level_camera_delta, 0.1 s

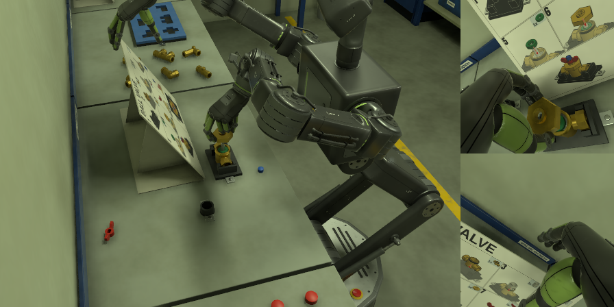R -256 595 1140, 0 100 0, -96 0 -28, 96, tips 15 -12 123, 21 106 124, 4 106 125, -13 107 122, -28 104 102. L -28 812 1018, 0 100 0, 86 0 51, 46, tips 16 -17 124, 23 -78 125, 7 -77 125, -10 -42 56, -22 -41 51. Base. Camera 928, -1 66 75, 100 1 0

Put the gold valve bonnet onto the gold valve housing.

R500500500t500500500 L500504500500500500485t501480497i499510499m500511498r500500500l501501500 B500500500
